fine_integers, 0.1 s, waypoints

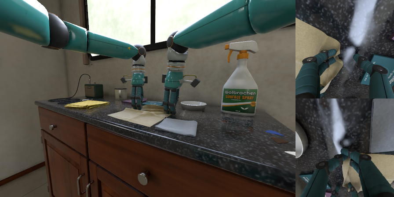R 578 209 838, 14 13 -98, -99 0 -14, 0, tips 0 -1 144, 12 -2 145, -12 4 148. L 589 373 837, -1 -1 -100, 92 39 -1, 42, tips 0 30 146, 12 -28 147, -12 -29 147. Head 33 8. Camera 169 50 942, 83 54 -14, 55 -84 0
57822,20891,83760,-21011,20740,-139,0,0,-125,14383,1151,-181,14509,-1152,358,14821,58929,37344,83743,17381,26161,-218,4222,0,3044,14624,1152,-2844,14683,-1151,-2931,14711,5777,1387

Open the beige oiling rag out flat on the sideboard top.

57917,20931,83836,-21069,20829,-106,1964,0,-2045,14538,1151,1797,14607,-1151,2179,14687,58800,37337,83936,17427,26162,-111,3517,0,2544,14524,1152,-2802,14699,-1151,-2488,14711,5764,1462
